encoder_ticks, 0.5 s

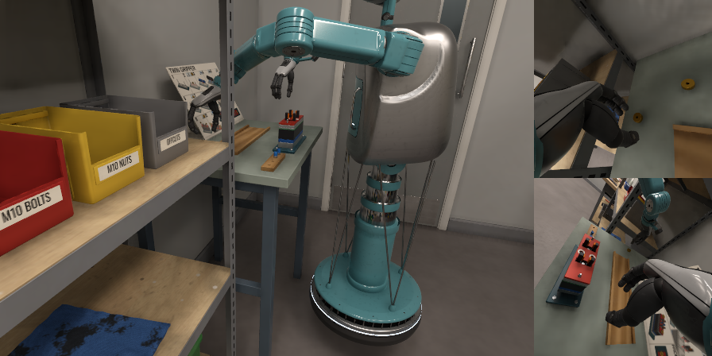R joints 111 62 -100 131 86 -51 16, 410 -151 1016, 0 1 -100, 56 83 1, 52, tips 15 13 125, 24 80 125, 7 80 125. L joints 109 26 -117 83 65 -70 98, 630 205 948, -1 -1 -100, -84 -54 1, 44, tips 15 -17 124, 24 -76 125, 6 -76 125. Torso joints 291. Base. Camera 297 1230 1210, 11 -92 -37, -99 -13 3
3311,2757,907,3536,3028,1472,2227,52,15,13,125,24,80,125,7,80,125,3292,2348,716,2988,2786,1246,3162,44,15,-17,124,24,-76,125,6,-76,125,291,0,0,2048

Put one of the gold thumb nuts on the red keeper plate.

3296,2755,898,3532,3012,1484,2226,53,15,13,125,24,81,125,7,81,125,3218,2288,717,2832,2794,1240,3190,44,15,-17,124,24,-76,125,6,-76,125,299,0,0,2048
